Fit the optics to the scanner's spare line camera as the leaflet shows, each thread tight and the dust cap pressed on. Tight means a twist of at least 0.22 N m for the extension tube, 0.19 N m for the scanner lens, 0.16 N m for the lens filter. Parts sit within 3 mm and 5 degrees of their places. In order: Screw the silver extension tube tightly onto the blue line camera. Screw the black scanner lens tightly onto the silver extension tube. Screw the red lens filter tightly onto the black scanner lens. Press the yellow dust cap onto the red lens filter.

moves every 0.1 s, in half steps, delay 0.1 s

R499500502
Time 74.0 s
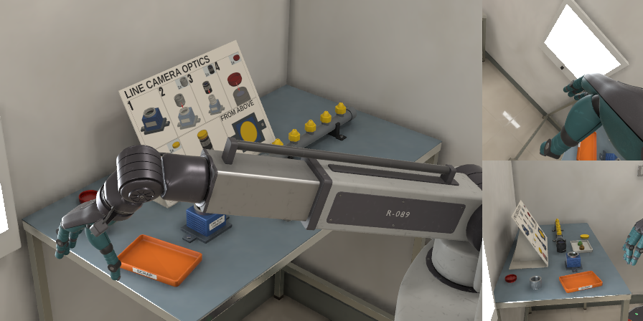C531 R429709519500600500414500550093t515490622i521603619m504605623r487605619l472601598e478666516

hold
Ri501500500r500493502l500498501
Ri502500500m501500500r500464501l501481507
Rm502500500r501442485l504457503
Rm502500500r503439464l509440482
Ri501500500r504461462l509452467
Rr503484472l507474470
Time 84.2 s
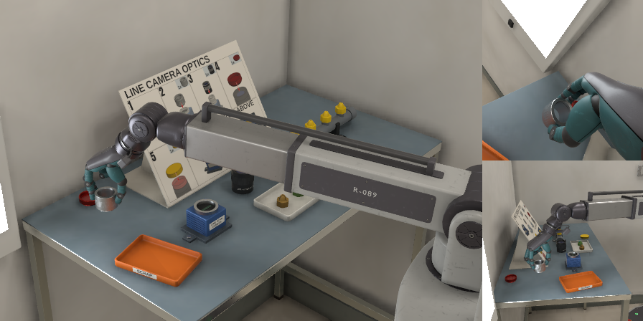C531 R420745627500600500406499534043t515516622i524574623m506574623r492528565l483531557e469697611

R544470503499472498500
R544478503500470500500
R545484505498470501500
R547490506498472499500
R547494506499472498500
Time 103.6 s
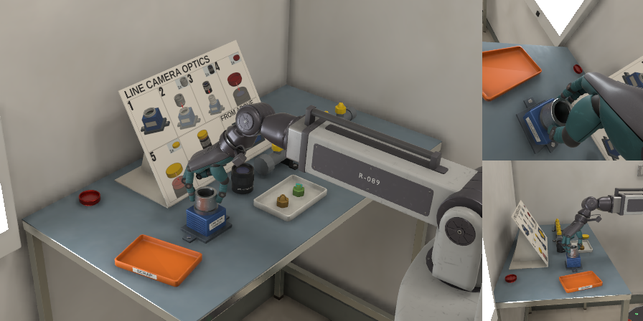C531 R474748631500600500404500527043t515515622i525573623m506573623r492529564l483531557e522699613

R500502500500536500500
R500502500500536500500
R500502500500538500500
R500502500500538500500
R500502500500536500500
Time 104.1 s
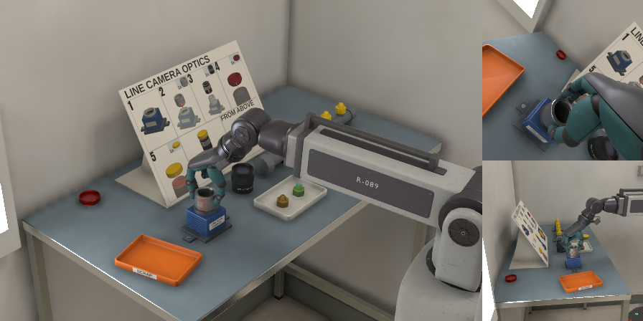C531 R474748631499600500419500558043t515516622i525573623m506573623r492529564l483531557e520699605

R500502500500536500500
R500502500499536498500
R500502500499536498500
R500502500500536500500
R500504500500536500500
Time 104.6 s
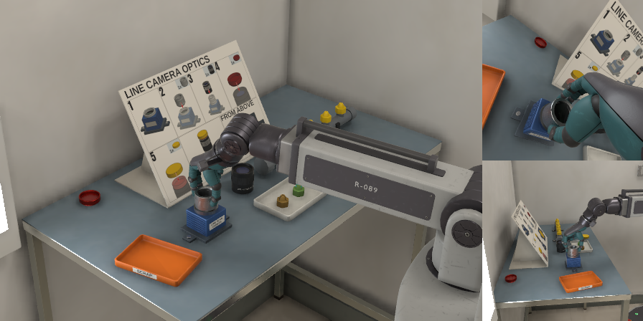C531 R474748631500600500443500582043t515516622i525573623m506573623r492529564l483531557e516699599

R500504500499536498500
R499502498499536498500
R500502500500536500500
R500502500500536500500
R500502500499538498500
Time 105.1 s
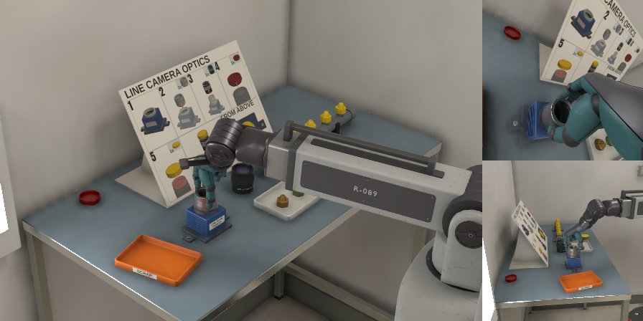C531 R474748631499600500474500597043t515516622i525573623m506573623r492529564l483531557e509699595

R500502500499538498500
R499502498499536498500
R500504500499536498500
R500504500500536500500
R499502498500536500500
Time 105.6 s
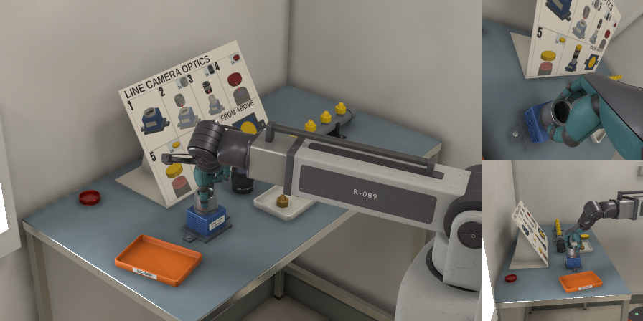C531 R474748631500600500509500600043t516516622i525573623m506573623r492529564l483531557e500699594

R498502499499536498500
R498502501499536498500
R500502500500536500500
R499502498498536501500
R498504499498536499500
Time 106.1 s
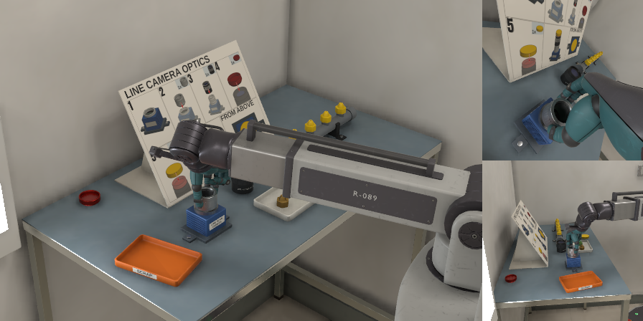C531 R475748631499600501542500591043t516516622i525574623m506573623r492529564l483531557e491699595

R498504499499538498500
R498504499500538500500
R498504499498532501500
R498504501498526499500
R498504501499522498500
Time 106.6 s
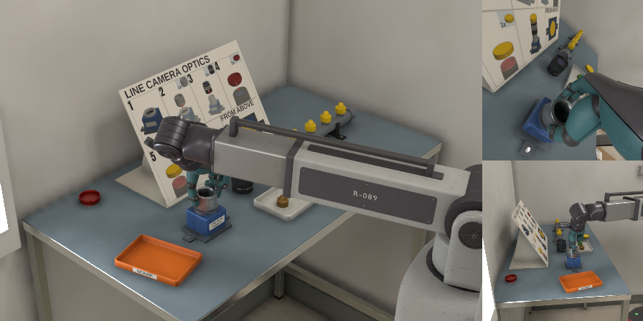C531 R475748631499600500569500572043t516516622i525574623m506574623r492529564l483531557e482699599

R498502501499518498500
R498502501498512501500
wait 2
Rt502515497i498491499m500491497r500500499
Rt501505499i499497499m500497499l500500501
Rt500499500i500501500m500501500r499500500l499500500
Rr499500500l501500500
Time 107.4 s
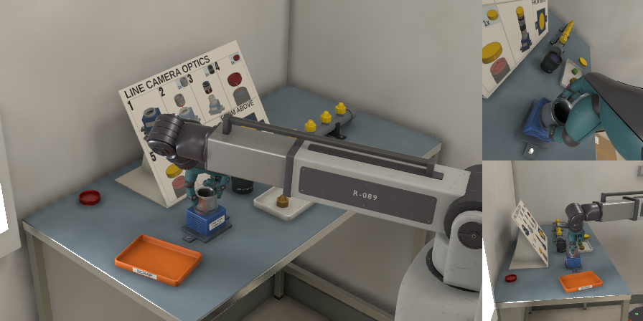C531 R475748631500600500577500564044t516516622i524575623m506574623r492529564l483531557e479699601

Rt500499500r500500499l501500500
Rt500499500i500501500m500501500r501500500l501500500
Rt500497500i500502500m500502500
Rt500494500i500508500m500508500r500500503l500500502
Rt499493500i499510500m500511499r499501506l500500508
Rt499496500i499507500m500508499l500500506
Rt499500500l499501509
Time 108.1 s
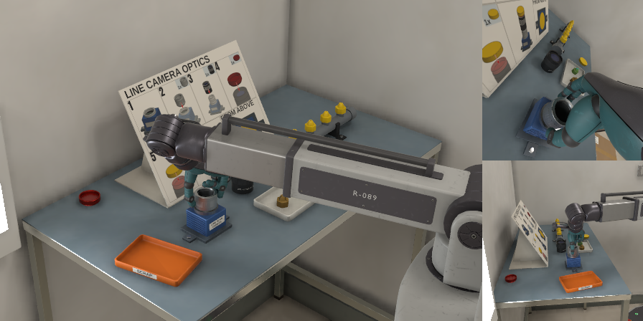C531 R474748631500600500577500564059t516509622i525583623m506583623r492529568l483531559e479699601

Rr500501503
Rr500501503
R499500502500494500500r500501503
R499500502500486500500r499501503l501501502
R501500502500482500500l501501502
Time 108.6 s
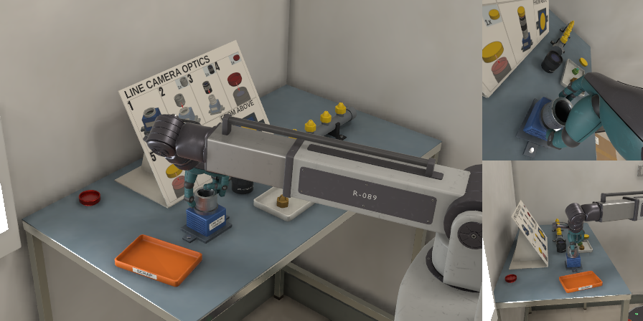C531 R474748631500600500576500565063t515509622i524586623m506587623r492531574l482531567e479699601

R501500502500478500500r500500502l500501502
R501500502500472500500l500501502
R501500502500466500500r500500501
R499500502500462500500
R498500501500462500500
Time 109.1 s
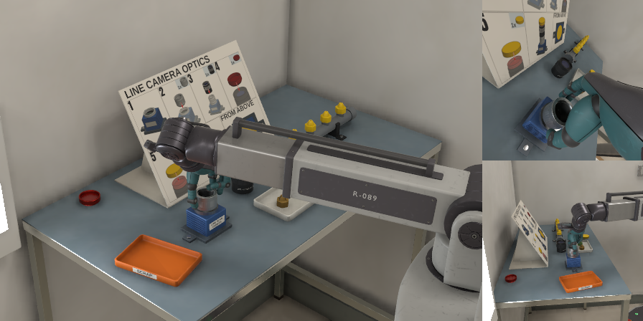C531 R474748631500600500557500582062t515509622i524586623m506587623r491531578l481533570e485699597

R500500500500464500500
R501500502501464502500m500499500l501500501
R501500502501462502500
R501500502500462500500
R501500502500464500500
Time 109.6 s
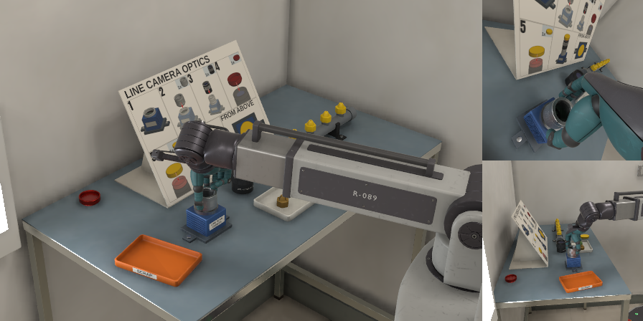C531 R474748631500600500524500597062t515509622i524586623m506586623r491532578l482533570e494699594

R501500502500464500500
R498500501501462502500
R499500502501462502500
R501500502500464500500
R501500502500464500500
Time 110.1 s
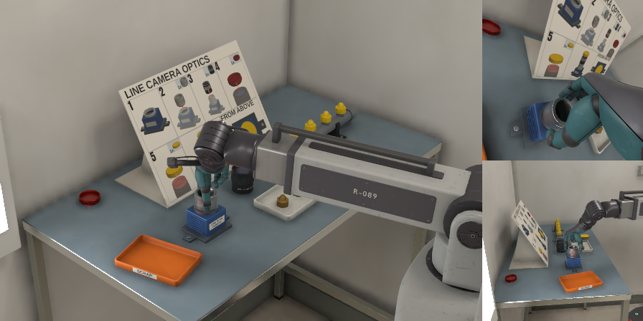C531 R474748631500600500488500599062t515509622i524586623m506586623r491532578l482532571e504699594

R498500501498462501500
R499500502498462501500
R501500502501464502500
R501498502501464502500
R501500502500464500500
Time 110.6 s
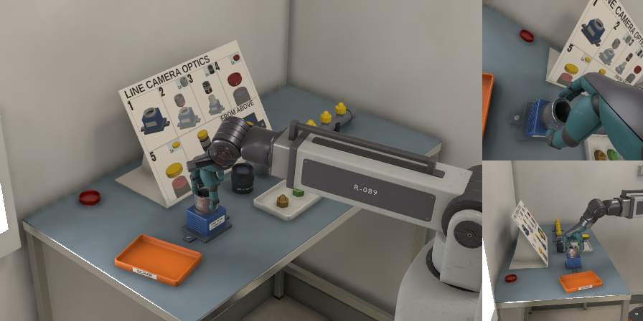C531 R474748630500600500453500588062t515509622i524586623m506586623r491532578l482532571e512699597

R499500502498464501500
R499500502498462501500
R501500502500462500500
R501500502501464502500
R498500501498464501500
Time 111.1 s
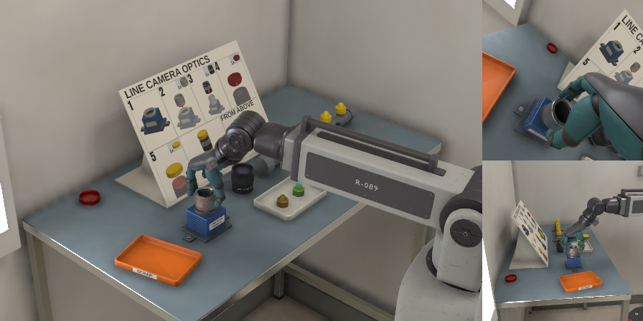C531 R474748631501600500425500566062t515509622i524586623m506586623r491532578l482532571e518699602

R498502501498462501500
R501502502500462500500
R501500502500464500500
R499500502498464501500
R499500502498462501500
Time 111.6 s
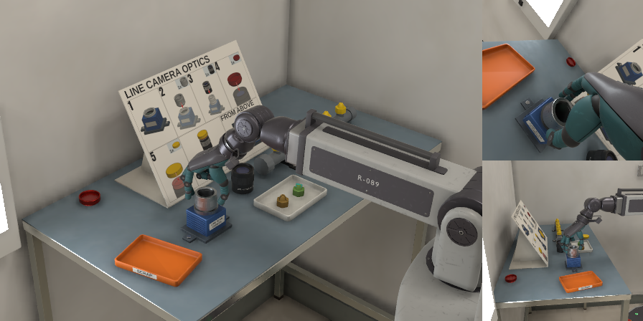C531 R474748630500600500406500535062t515509622i524586623m506586623r491532578l482532571e521699610

R499500502500462500500
R501500502500464500500
R501500502498464501500
R499500502498462501500
R499500502500462500500
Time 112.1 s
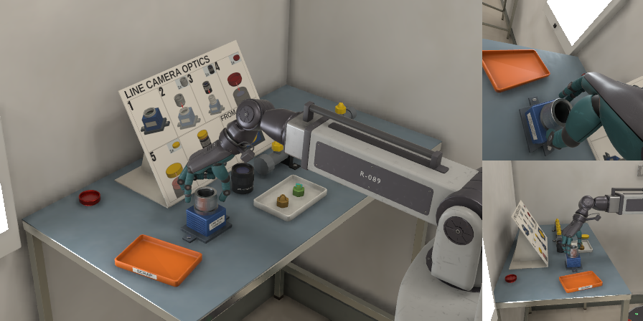C531 R474748630500600500400500500062t515509622i524586623m506586623r491532578l482532571e521699618

R500500500499462498500
R500500500499464498500
R499500502498464501500
R501502502498464501500
R501502502500470500500
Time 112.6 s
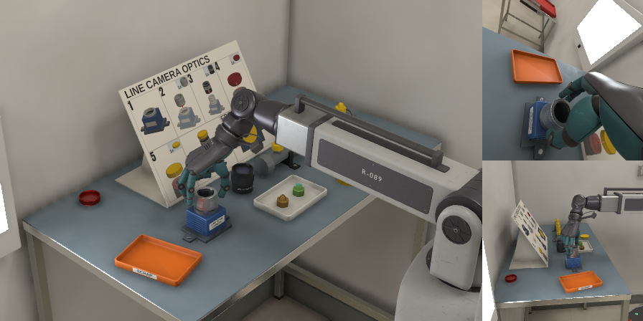C531 R474748630500600501405500468062t515509622i524586623m506586623r491532578l482532571e517699627

R498500501499476498500
R499500502499480498500
R501500502500484500500
hold
hold
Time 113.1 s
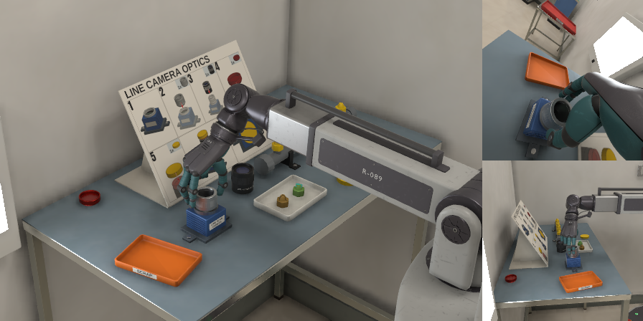C531 R474748630500600501417500444062t515509622i524586623m506586623r491532578l482532571e513699632

hold
Rt500504500i500497500m500497500
Rt500505500i500496500m500495500
Ri500496500m500495500
Rt500503500i500496500m500495500
Ri500496500m500495500
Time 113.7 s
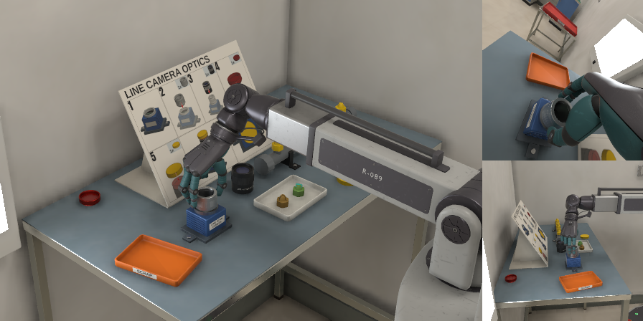C531 R474748630500600500418500443054t515513622i524582623m506582623r491532578l482532571e513699632

Rt500502500i500496500m500495500
Rt500498500i500496500m500495500
Ri500495500m500496500
Ri500495500m500501500
Ri500494500m500501500
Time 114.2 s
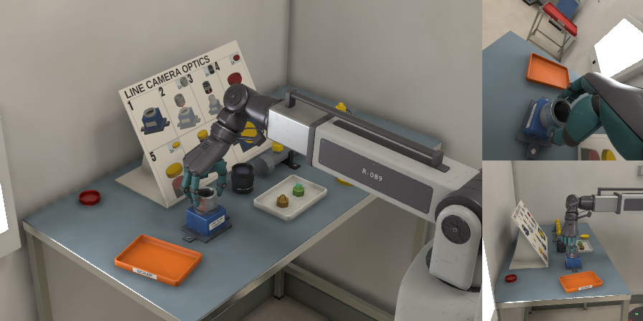C531 R474748630500600500418500443048t515512622i524575623m506575623r491532578l482532571e513699632

Rt500505500i500497500m500498500
Rt501512498i499494499m500493499r500499496l501499497
Rt501519497i499491499m500490498l501499496
Rt501518496i499490498r500499496l502499496
Rt501519496i499487498m500489497r500499496l502500496
Rr500499496l502500496
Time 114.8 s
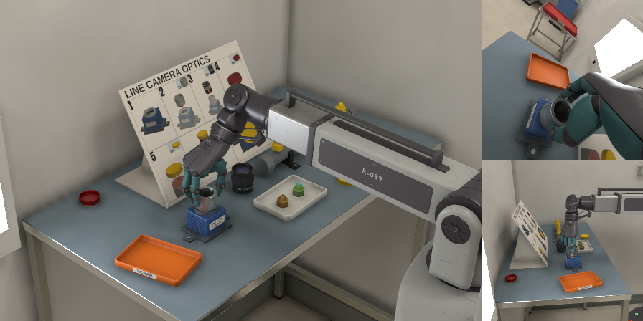C531 R474748630500600500418500443043t515516622i524574623m506574623r491531575l483531566e513699632

Rr500499496l501499496
Rr500499496l501499496
Rr500499496l500499496
R501500502500502500500
R501500502500508500500r500499496l500500498
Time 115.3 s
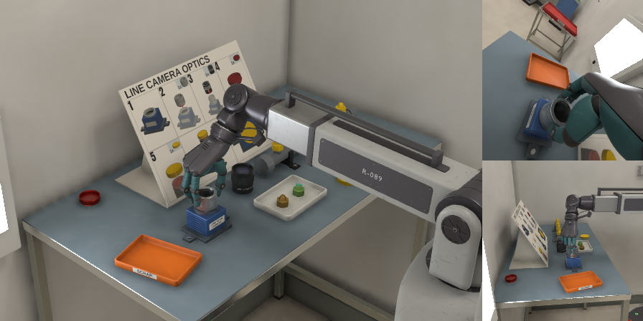C531 R474748630500600500418500443043t515516622i524574623m507574623r492529569l483530560e513699632

R501500502500514500500
R501502502500520500500t503519496i498488498r500500496l501501499
R499502502500526500500
R499500502500530500500
R501500502500534500500r500500497
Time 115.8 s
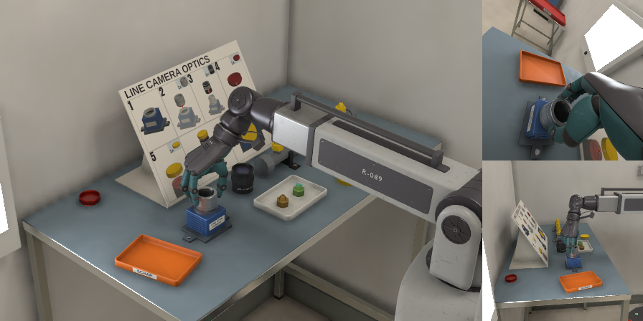C531 R474748630500600500409500460043t515515622i524573623m507574623r492529566l484531557e516699629

R501500502500536500500
R501500502500536500500
R501502502500536500500
R501502502500536500500
R501502502500536500500
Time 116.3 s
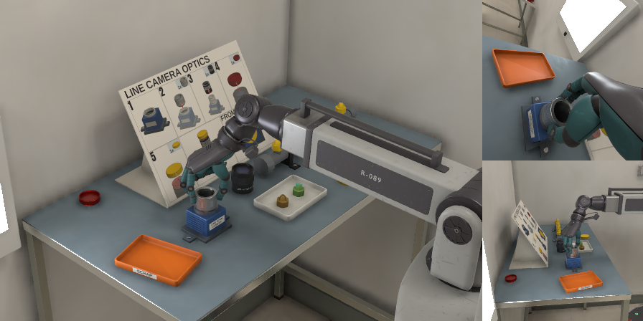C531 R474748631500600500400500493043t515516622i524574623m507574623r492529565l484531557e520699621

R502502501500536500500
R502502499500536500500
R500502500500536500500
R500500500500536500500
R501500502502536499500
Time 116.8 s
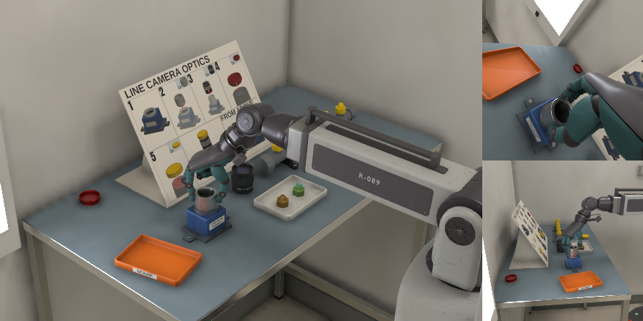C531 R474748631500600499404500527043t515516622i524574623m507574623r492529565l484531557e522699613

R500502500502536499500
R500502500500536500500
R500502500500534500500
R500502500499536498500
R500502500499536498500
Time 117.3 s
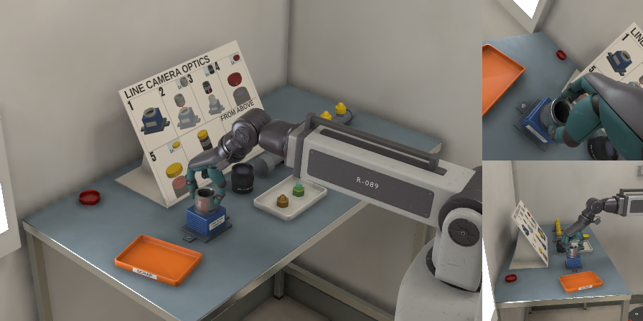C531 R474748631499600500419500558043t515516622i524574623m507574623r492529565l484531557e520699605

R500502500500536500500
R500502500500536500500
R500502500499536498500t504519496
R500502500499536498500
R499502498500536500500
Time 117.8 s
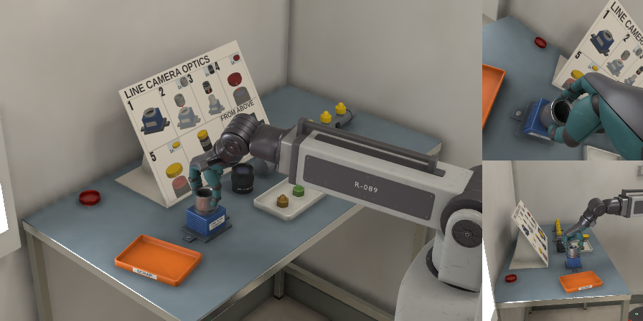C531 R474748631500600500443500582043t515516622i524574623m507574623r492529565l484531557e516699599

R499502498500536500500
R500502500499536498500
R500500500499536498500
R499502498499536498500
R499502498499536498500
